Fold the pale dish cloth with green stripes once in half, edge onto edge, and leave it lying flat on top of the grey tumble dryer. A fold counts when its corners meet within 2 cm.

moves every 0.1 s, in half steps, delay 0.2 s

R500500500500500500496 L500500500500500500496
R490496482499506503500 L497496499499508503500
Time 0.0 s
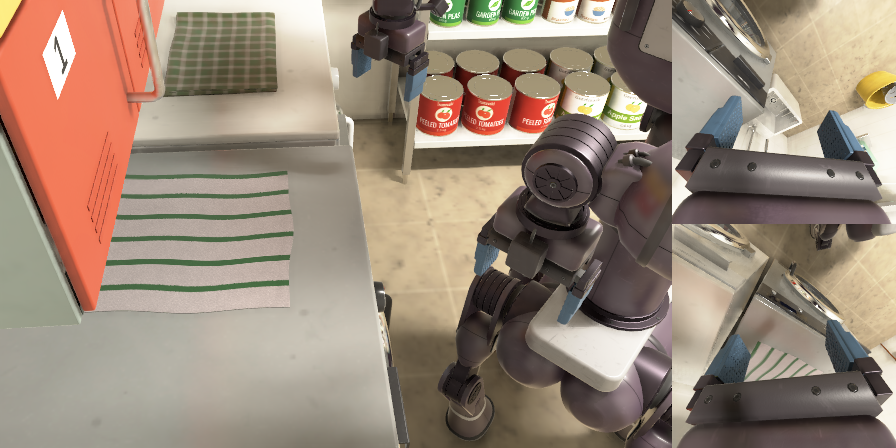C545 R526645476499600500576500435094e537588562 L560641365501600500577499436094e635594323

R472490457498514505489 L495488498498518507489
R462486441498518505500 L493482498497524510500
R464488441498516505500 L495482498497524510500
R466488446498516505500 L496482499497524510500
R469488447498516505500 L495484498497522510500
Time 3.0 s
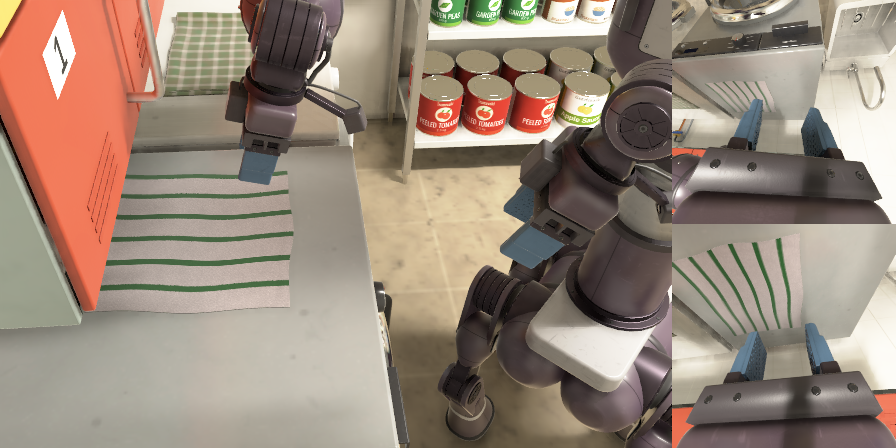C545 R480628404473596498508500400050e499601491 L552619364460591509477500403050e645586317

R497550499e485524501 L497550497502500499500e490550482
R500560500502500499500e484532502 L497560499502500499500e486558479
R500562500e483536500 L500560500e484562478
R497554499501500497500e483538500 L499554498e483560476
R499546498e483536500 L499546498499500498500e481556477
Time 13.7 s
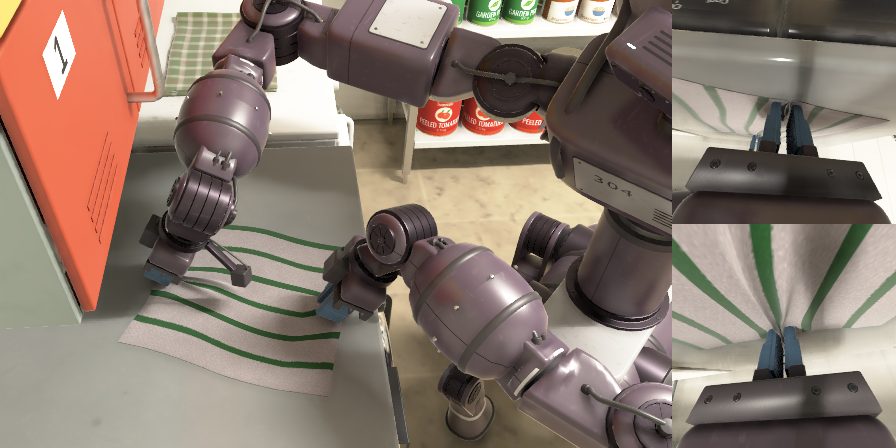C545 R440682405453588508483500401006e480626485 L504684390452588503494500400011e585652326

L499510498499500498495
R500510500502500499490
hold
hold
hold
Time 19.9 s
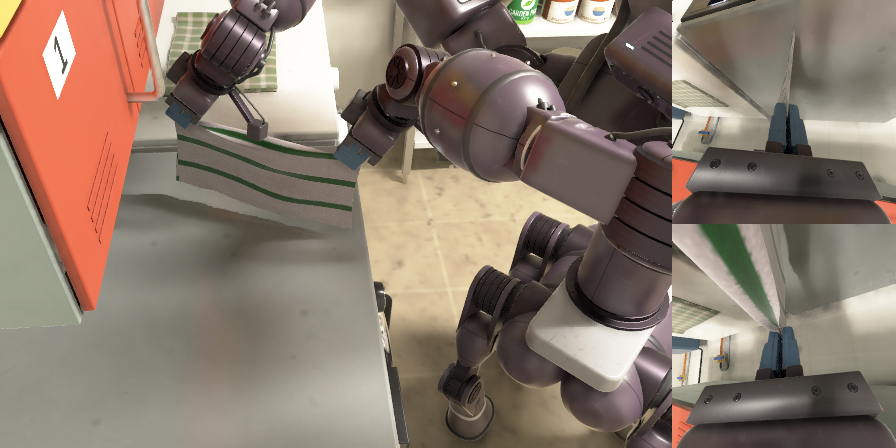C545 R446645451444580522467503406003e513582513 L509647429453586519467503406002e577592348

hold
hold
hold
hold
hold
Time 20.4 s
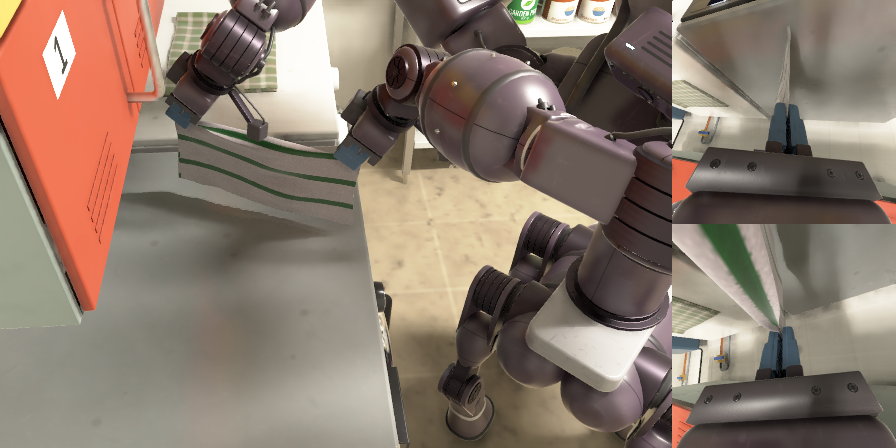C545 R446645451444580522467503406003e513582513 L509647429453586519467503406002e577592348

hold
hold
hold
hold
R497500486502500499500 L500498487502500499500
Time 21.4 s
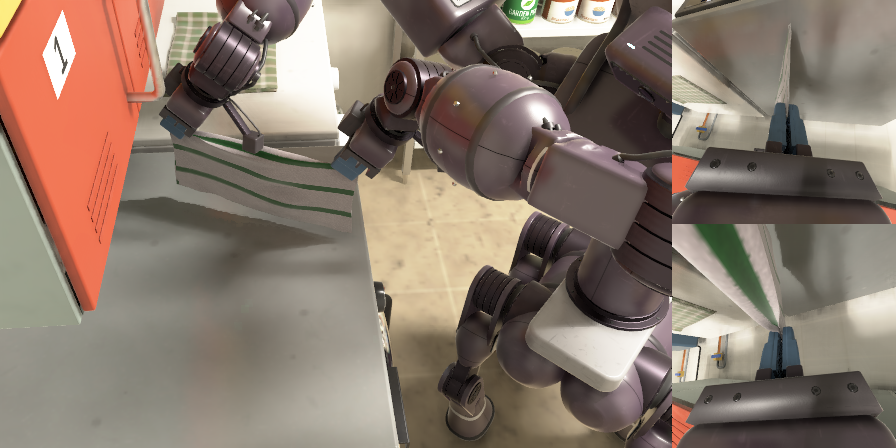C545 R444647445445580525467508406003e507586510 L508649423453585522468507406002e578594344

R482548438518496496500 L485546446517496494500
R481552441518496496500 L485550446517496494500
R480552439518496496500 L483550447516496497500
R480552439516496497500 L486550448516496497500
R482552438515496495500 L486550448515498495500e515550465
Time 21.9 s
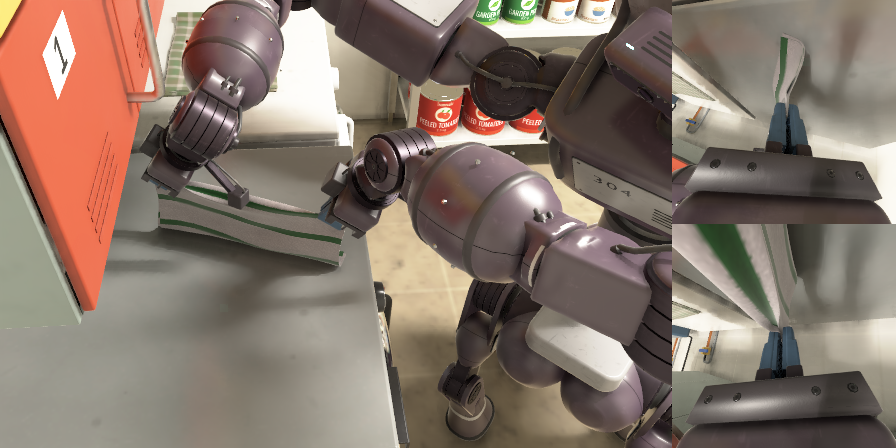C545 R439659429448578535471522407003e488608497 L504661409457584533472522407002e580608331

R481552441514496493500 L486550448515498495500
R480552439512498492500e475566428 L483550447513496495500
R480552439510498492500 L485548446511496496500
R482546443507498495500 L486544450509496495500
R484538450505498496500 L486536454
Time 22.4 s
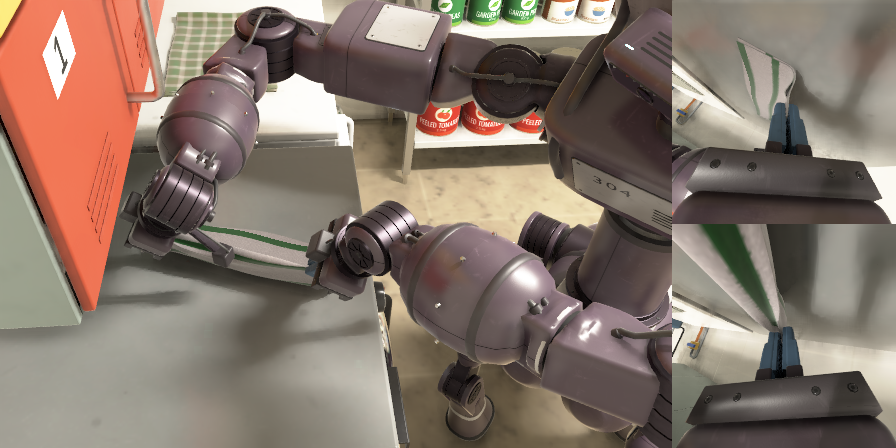C545 R435672413453577543475535410003e478631480 L500674396459581542476535409002e584622322

R488528462503498497500 L490528465504498499500
R489522470501498497521 L493522473502498499522
R494514483 L497512486
hold
hold
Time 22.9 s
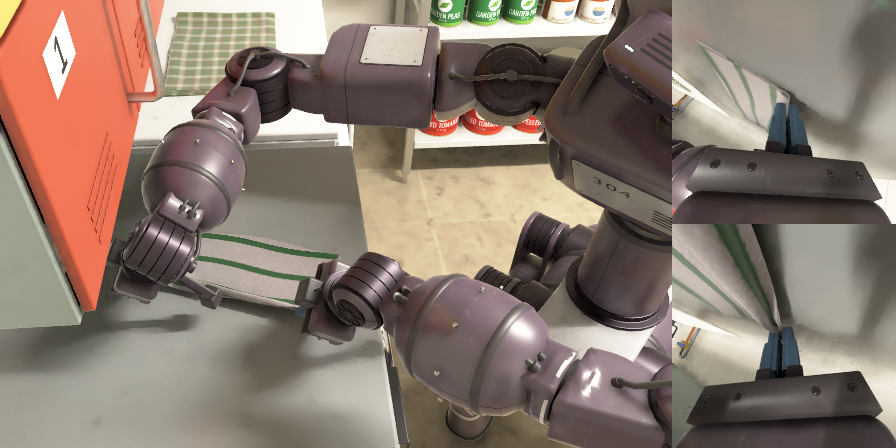C545 R431680402455577545478539411003e476640466 L497682387460580545478539410002e587631318

L500500500
hold
R499500498 L499500498
R501488491 L503488490
R503476484501500502500e499484485 L506476481
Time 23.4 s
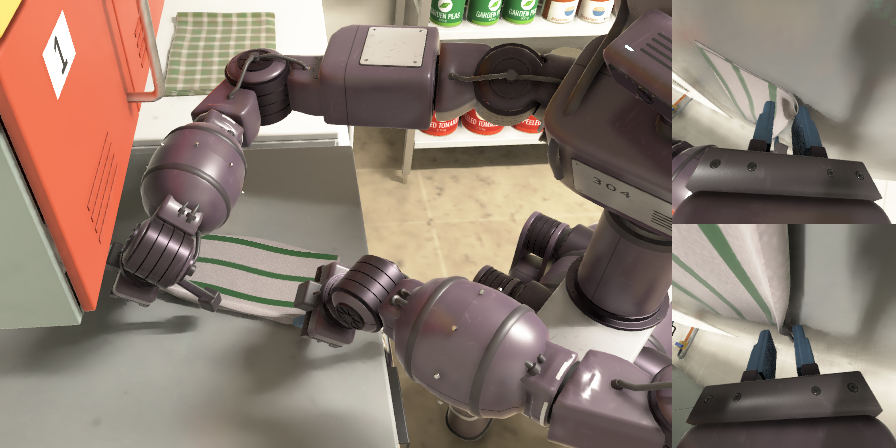C545 R431680402455577545478539410024e476641465 L497682386460580544479539410024e587631318

R515460482501498504504e497464492 L518460474
R528448490498496507534e498456501 L536448475497500503534
R545440501491496510500 L557442480489500506500
R554434508481498513540 L569436486481498507540
R562438518478500510540 L579440495477500506540
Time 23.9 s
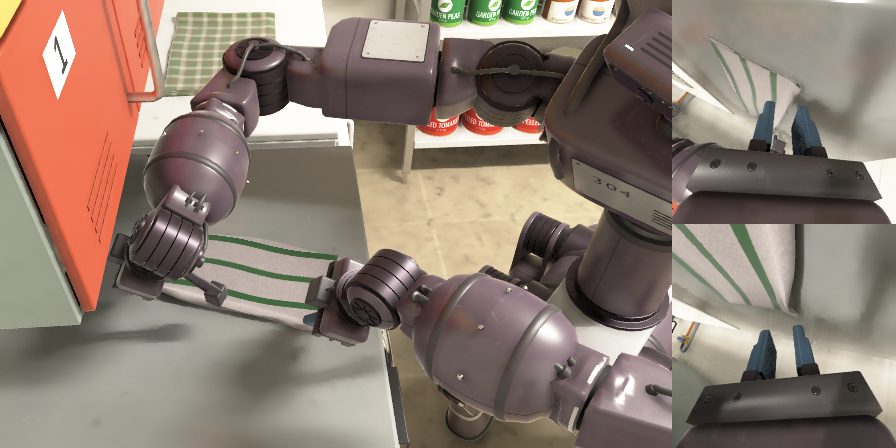C545 R435671399451576543478537410024e476635464 L502673381458580543478537410024e591627314

R561446521479500507535 L577446496478500504536
R554458521484500503500 L569460497484500502500e536436483
R545468518 L555468500490500501500
R527482511497500499500 L532482501
hold
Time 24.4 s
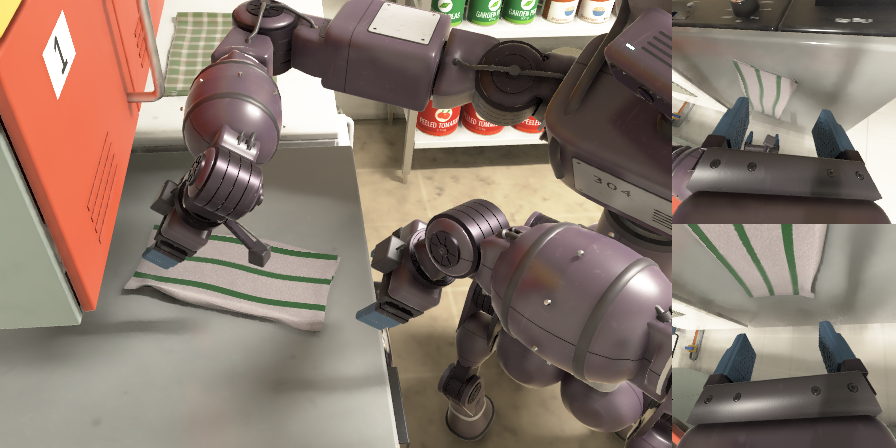C545 R449657404445578530477521405079e478625476 L520659380454584529477521405079e602608307

hold
R498500501
hold
hold
R500498500 L500498500
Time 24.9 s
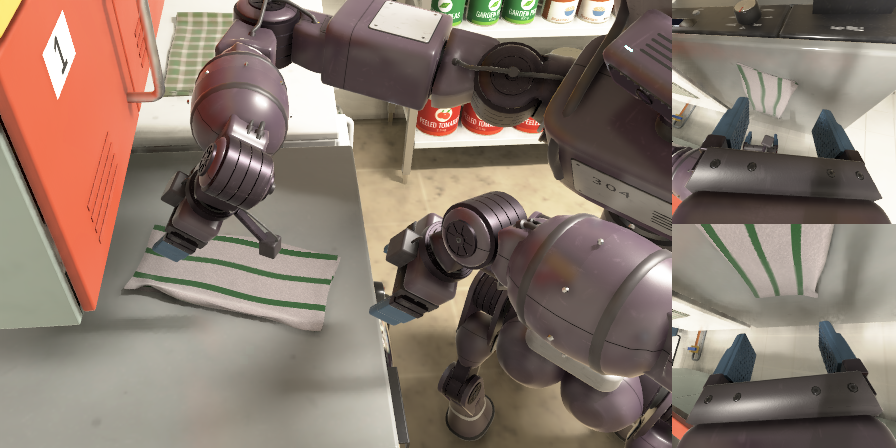C545 R452656405445578530477520405079e478624478 L523658380454584528477520405079e604605306

R500496500 L501498502
hold
hold
hold
hold
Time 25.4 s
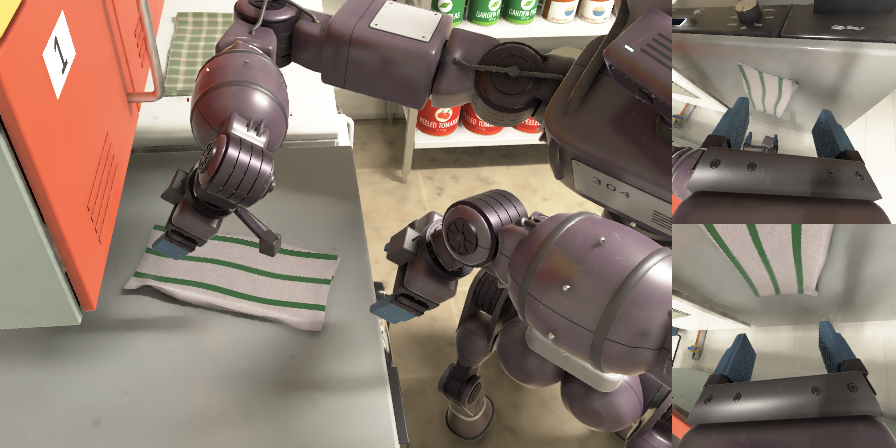C545 R452655405445578530477520405079e478624478 L523657380454584528477520405079e604605306

hold
hold
hold
hold
hold
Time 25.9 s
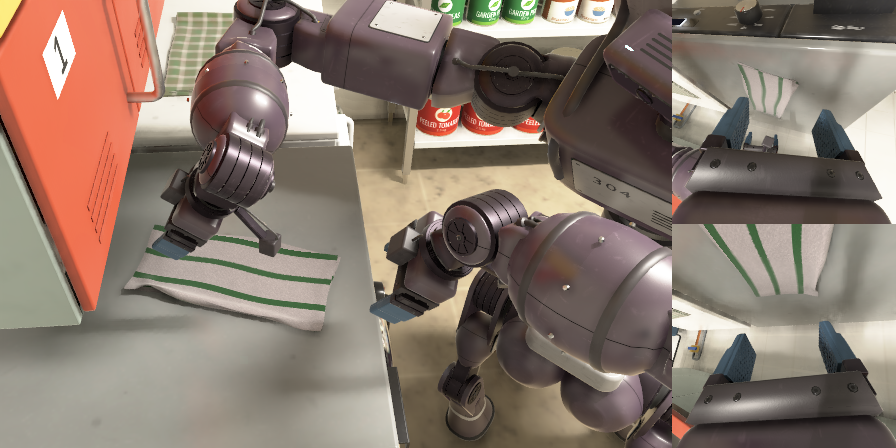C545 R452655405445578530477520405079e478624478 L523657380454584528477520405079e604605306

hold
hold
hold
hold
hold
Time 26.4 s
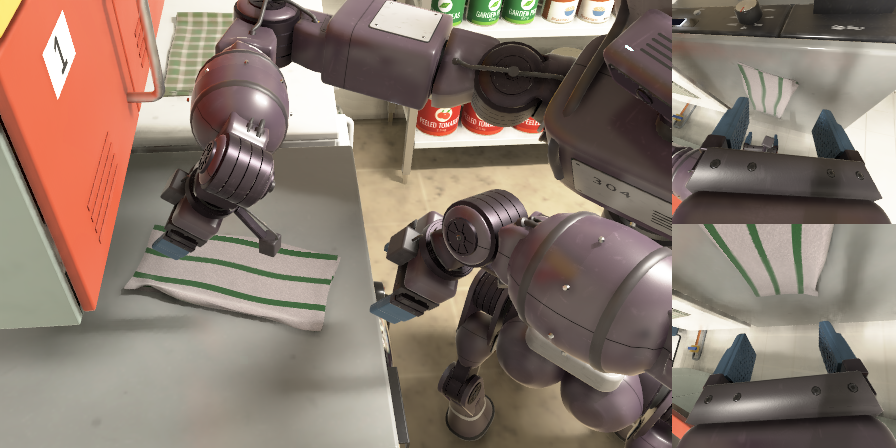C545 R452655405445578530477520405079e478624478 L523657380454584528477520405079e604605306

done
